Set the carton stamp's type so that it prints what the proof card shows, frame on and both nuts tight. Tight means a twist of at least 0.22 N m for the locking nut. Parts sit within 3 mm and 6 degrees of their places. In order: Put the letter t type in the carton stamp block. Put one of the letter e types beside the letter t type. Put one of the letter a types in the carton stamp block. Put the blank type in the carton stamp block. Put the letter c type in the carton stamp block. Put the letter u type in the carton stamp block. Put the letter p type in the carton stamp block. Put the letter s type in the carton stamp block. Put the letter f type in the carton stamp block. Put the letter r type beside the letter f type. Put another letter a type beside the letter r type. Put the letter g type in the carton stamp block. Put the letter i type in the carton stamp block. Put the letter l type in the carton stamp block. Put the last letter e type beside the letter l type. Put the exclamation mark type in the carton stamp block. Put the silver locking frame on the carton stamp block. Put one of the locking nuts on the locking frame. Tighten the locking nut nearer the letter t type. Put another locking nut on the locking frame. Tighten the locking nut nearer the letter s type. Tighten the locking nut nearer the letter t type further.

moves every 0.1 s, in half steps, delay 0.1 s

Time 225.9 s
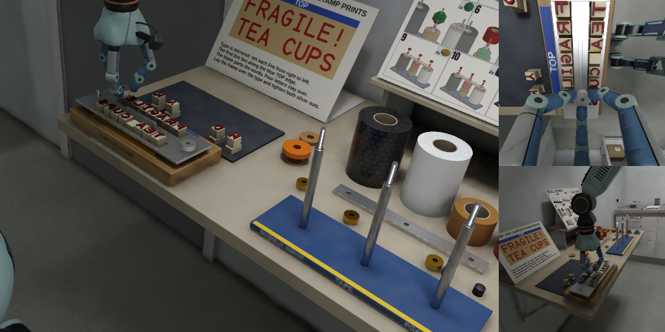C534 R456621489501600499409500458021t500482646i517510646m484509646e427497434

R450520547501446503500
R468518530501466503500
R483512516501482503500
hold
hold
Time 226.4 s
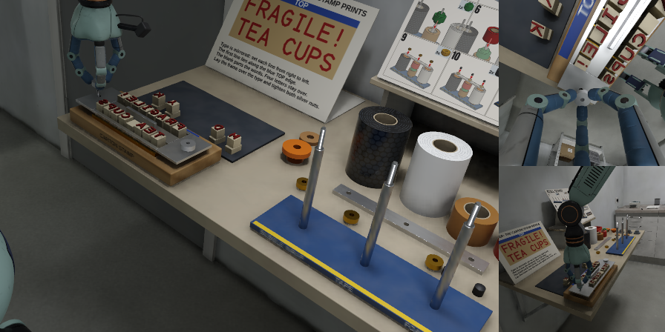C534 R444626500500600499436499423021t500482646i517510646m485509646e426501442

hold
R499502502500498500500
R499504502500494500500t500508496i489494494m510494495
R499506502500490500500
R500508500500488500500
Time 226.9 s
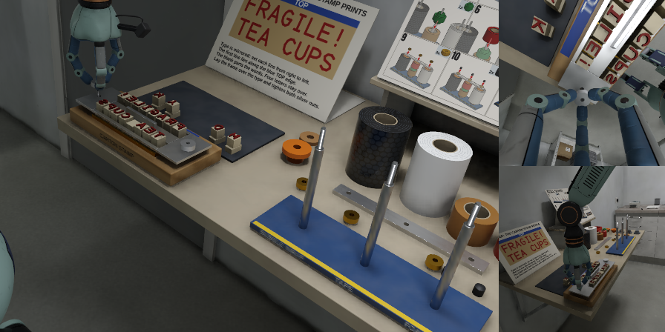C534 R443626500500600499438499422021t500482646i517510646m485509646e426501443

R500508500500488500500t500509496i487493494m511494494
R500508500500490500500t500510496i486492493m513493494
R500508500500490500500m513493493
R500508500500490500500
R500508500502490501500
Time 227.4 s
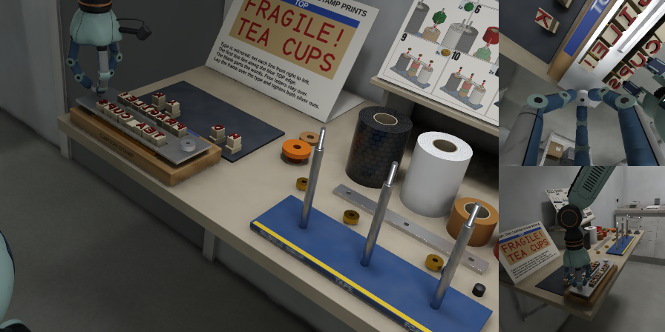C534 R443628500499600499446499416020t500482646i517510646m485509646e427502444

R500506500502492501500i487493493m512493494
R500506500500494500500t500509496i487493494
R500506500500496500500i488493494m511494495
Rt500508496
R500502500m511495495
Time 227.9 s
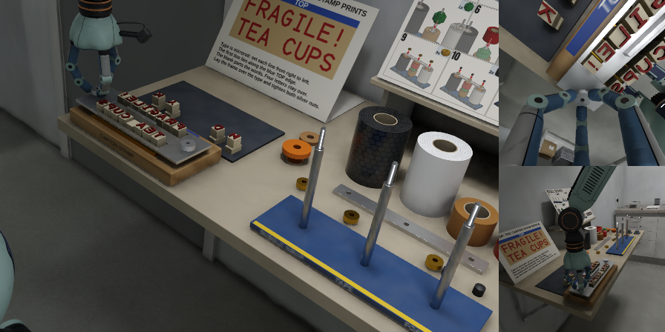C534 R443630500499600500452499412020t500483646i516510646m484509646e427502445

hold
hold
R500502500498516499500t500509496i487492493m512494493
R500502500498536499500
R502502501500558500500
R502502501500580500500t500510496i485493493m512493494
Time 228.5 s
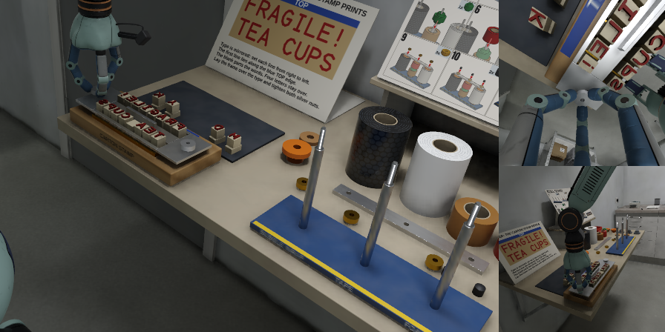C534 R443630500500600499437499422020t500482646i517509646m485509645e427502445

R502502501500598500500t500511495i484492492m514492493
R502502501500608500500i483492491m514491492
R502502501500612500500m514491493
R503502499498614499500i484492492
R503502499498614499500m513492493
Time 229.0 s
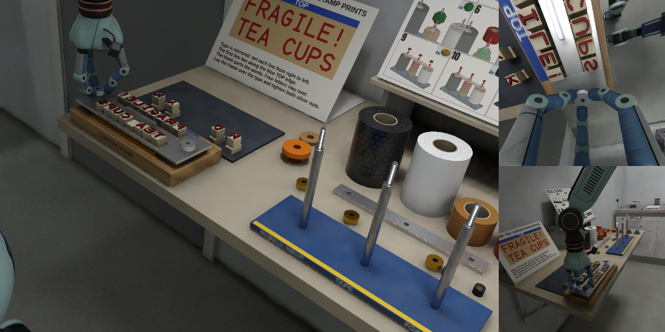C534 R444630500500600500400500505020t500483645i517510645m485509646e427502445

R502502501500614500500
R501502498500614500500
R501502498500614500500t500510496i485493493m512493494
R501502498500614500500
R501502498500614500500t500509496
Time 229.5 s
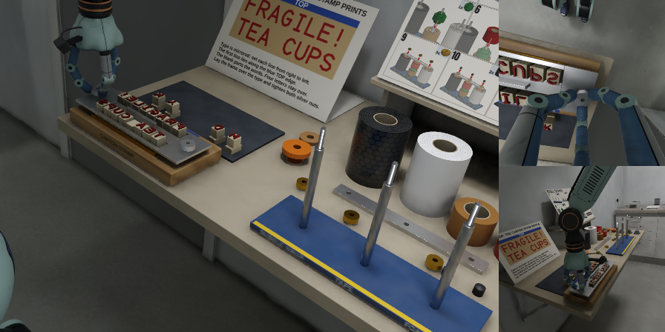C534 R444630500500600499455501589020t500483646i517510646m485509646e427502445

R501502498499612502500
R500502500499614502500i486494493m511493494
R500502500500614500500t500508496m510493495
R500502500500612500500m510494495
R498502499500612500500
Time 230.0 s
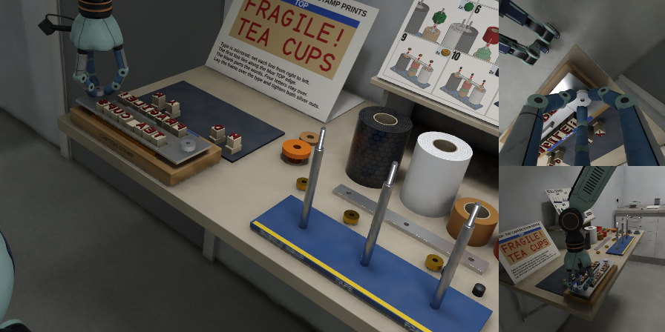C534 R444630500500600499556501583020t500482646i517510646m485509646e427502445

R498502499500612500500t501509496m511494495
R500502500500614500500t501510495i484493492m512493493
R500502500499612502500m513492494
R500502500499612502500
R499502502498612499500t501511495i483492491m513493493
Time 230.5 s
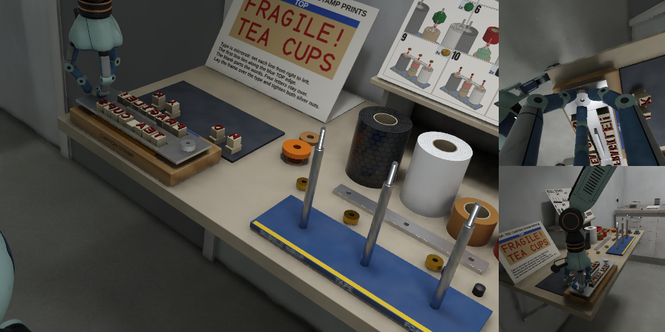C534 R443630499499600500600501493020t500482645i517509645m485509646e427502445

R499502502498614499500m514493493
R499502502500612500500
R499502502500612500500
R499502502500610500500t501511495
R499502502500594500500
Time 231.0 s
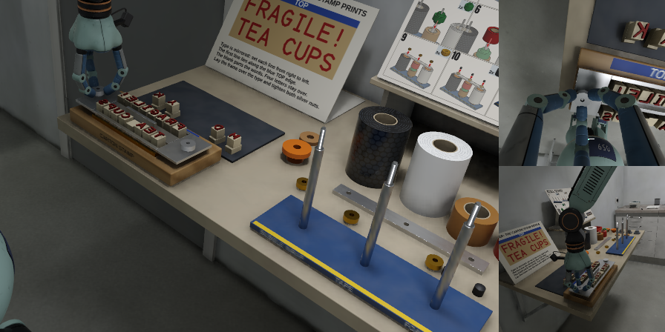C534 R443630500499600500544500410020t500482645i516509645m485509646e427502445

R500502500500574500500
R502502501500542500500t501511495i484493492m513493493
hold
R500502500
hold
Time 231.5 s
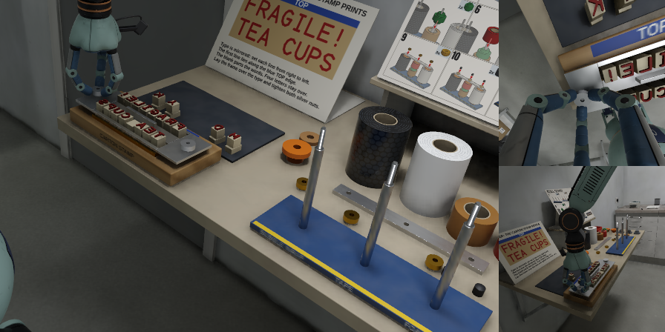C534 R443630500499600500500500400020t500482645i516510645m485509646e427502445

Rt500508497i488494494m510495495
R500502500500496500500t500503499i496498498m503498498
R500502500500494500500t500499500i501501500m499501500
R500502500500486500500t500497500i503502500m497502500
R500502500500472500500t500496500i503502500m497502500
R502500501500446500500
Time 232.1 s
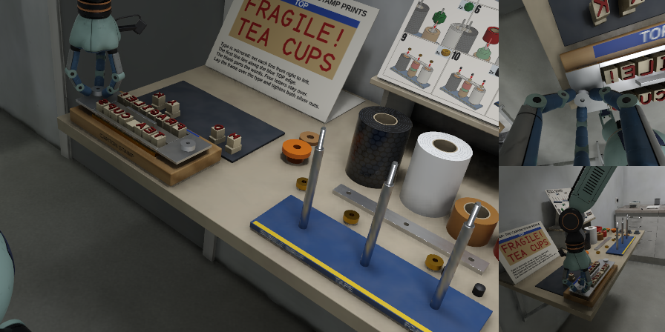C534 R443631500499600500508500400025t500480646i519511646m483510646e427502445

R502498501500422500500t500498500m497502500
R500500500500404500500t500498500
R500500500500392500500t500498501i501500501m498501501
R500500500500388500500t500498501m498501501
R503500499502388501500i501501501
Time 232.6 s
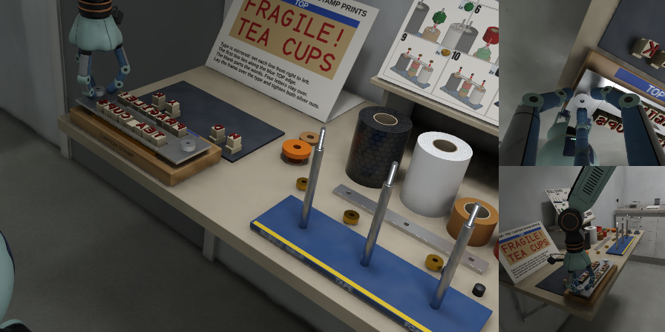C534 R443630500500600499578500438032t500476646i521512646m479512646e427502446

R503500499502386501500t500499500
R500500500500388500500
R500500500500386500500i501500500
R500500500500388500500
R500500500500388500500
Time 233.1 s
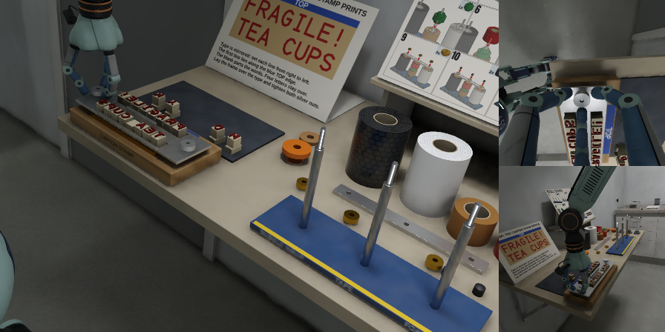C534 R444631500500600499592501538034t500475647i521513647m478513647e427502445

R500500500500388500500
R500500500500388500500
R500500500502386501500
R500500500502388501500
R500500500500386500500
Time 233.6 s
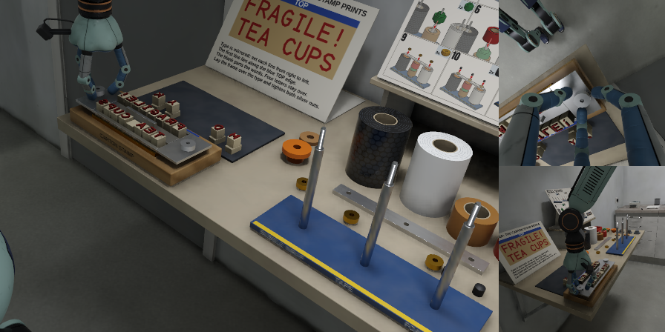C534 R444631500500600500513500599034t500475647i522513647m478513647e427502445

R500500500500386500500
R500500500500386500500
R500500500500386500500
R500500500500388500500
R500500500502388501500
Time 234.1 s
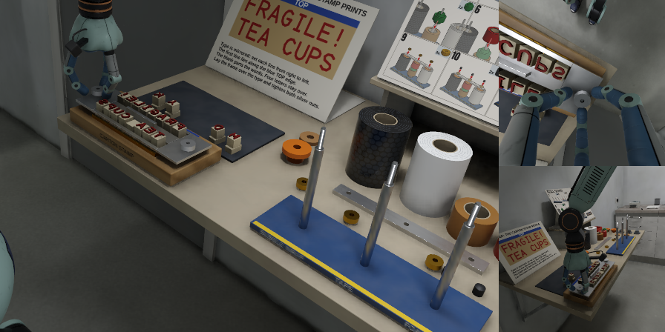C534 R444630500500600499419500559034t500475647i522513647m478513647e427502445

R500500500503386499500
R500500500501388498500
R500500500500386500500
R500500500500386500500
R500500500500392500500
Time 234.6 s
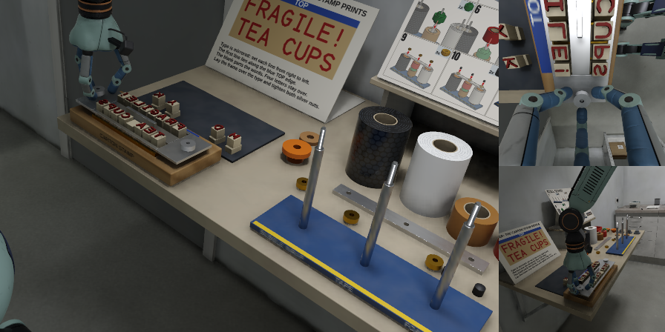C534 R444630500500600500409499459034t500475647i522513647m478513647e427502445

R500500500500406500500
R500500500502426501500
R500500500502458501500
R500500500500486500500
hold
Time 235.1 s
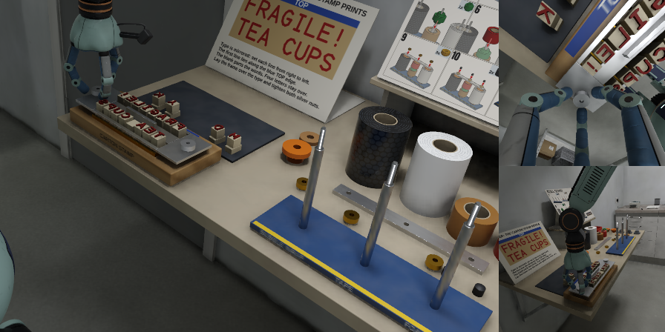C534 R444630500499600500453500412034t500475647i522513647m478513647e427502445

hold
R500500500500504500500t500505500i496498500m505497500
R500500500500508500500
R500500500500520500500t500505500i496498500
R500500500500534500500t500502499i497498499m503498498
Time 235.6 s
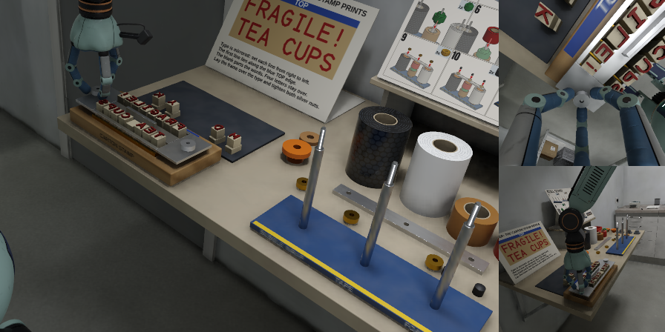C534 R444631500500600500449499414027t500479647i519511647m482511647e427502445

R500500500500558500500t500509496i489493495m512493494
R500500500500580500500t500510496i488493494m513492493
R500500500500596500500t500508496i490495495m511492494
R500498500500606500500t500510496i487494494m513490493
R500498500498610499500t500511495i486493493m514489492
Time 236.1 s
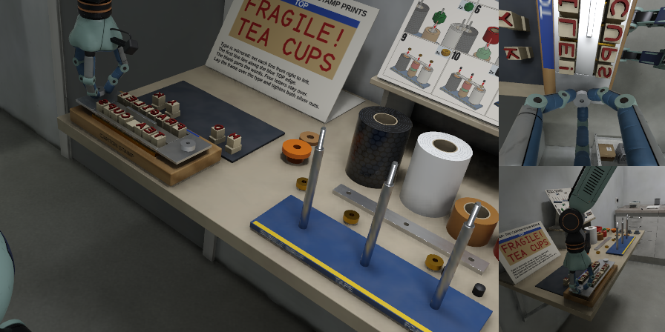C534 R443631500500600500406500467021t500481646i516509645m484511646e427502445

R500500500498612499500t500513494i484492491m516488490
R503500499500614500500t500514493i483491490m517488489
R503498499500612500500m517488490
R500498500500612500500t500513494i484491491m516488490
R500498500500614500500
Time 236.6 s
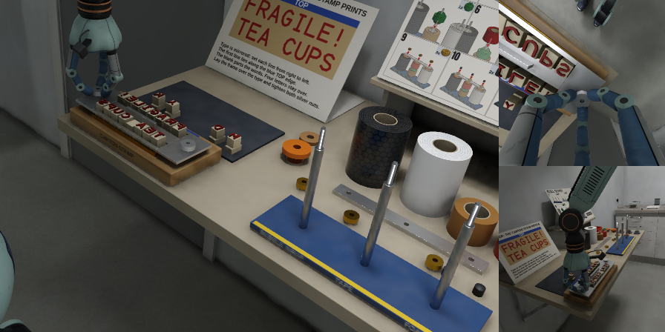C534 R443631500500600499423501564020t500482645i516509645m485510646e427502445

R501498498499614502500
R501500498499610502500
R500500500500612500500
R500498500500612500500t500512494i484492491m515488491
R500498500500614500500
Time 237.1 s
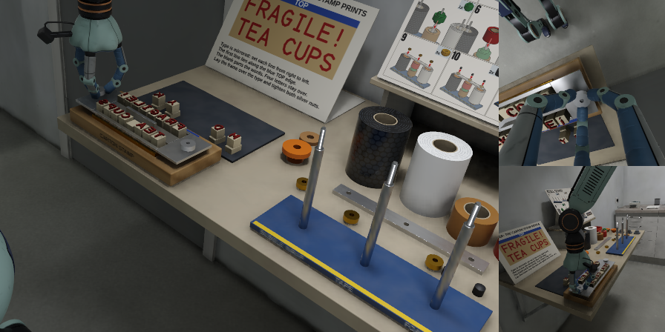C534 R444631500500600499518501598020t500482646i516509645m485510646e427502446

R500500500500612500500
R500500500500612500500
R500498500499612502500
R500498500499612502500
R500500500500612500500
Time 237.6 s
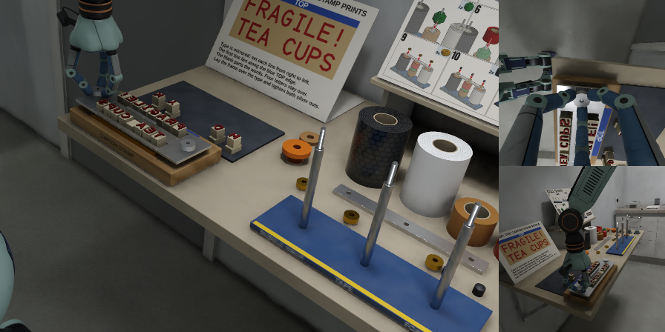C534 R444631500499600499594501534020t500482646i516509645m484510646e427503446

R500500500500612500500
R500498500500612500500
R500498500498614499500t500514493i484492491m516488490
R500500500498614499500
R500500500500614500500
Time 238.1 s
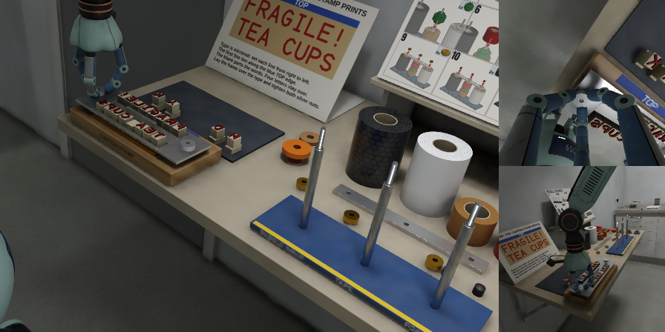C534 R444631500499600499576500435020t500482646i515509645m484509646e427503446

R500498500500610500500
R500498500500594500500
R500500500500572500500
R500498500500540500500t500512495i486492493m514489492
R502498501500514500500t500509496i489494495m511491494
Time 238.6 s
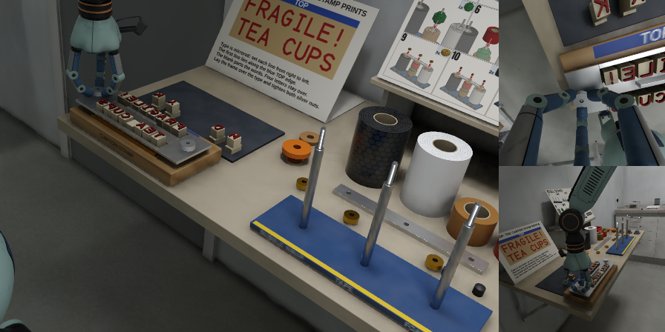C534 R443631500499600500503500400020t500482646i515509645m484509646e427502445

hold
hold
R500500500500498500500t500508497i492495496m509493495
R500500500500494500500t500503499i497498499m503497499
R500500500500486500500t500499500i501500500m499501500
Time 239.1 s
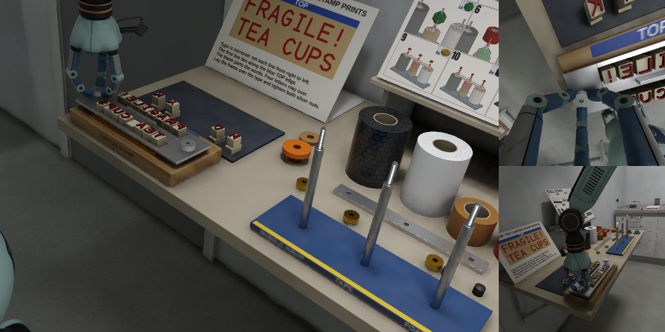C534 R443631500499600500501500400021t500481646i515509645m484509646e428502445

R500500500500472500500t500497500i503502500m497502500
R500500500500448500500t500496500i504502500m497502500
R500500500500424500500
R500500500500404500500m498501500
R500500500500392500500t500499500i502501500m498501500
